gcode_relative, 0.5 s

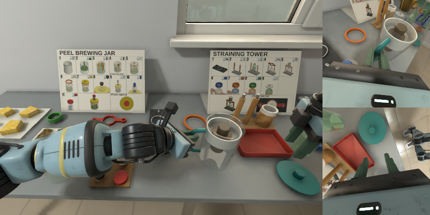R 483 -370 138, 0 0 -100, -96 30 0, 47. L 542 -99 112, 50 -71 -49, -82 -58 0, 14. Base. Camera 226 0 468, 80 0 -61, 0 -100 0

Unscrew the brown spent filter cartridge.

T1 G91 G1 X29.3 Y99.1 Z48.2 A-0.1 B0.0 C0.5 S46.5
T2 G91 G1 X0.0 Y0.0 Z0.0 A0.0 B0.0 C0.0 S0.0
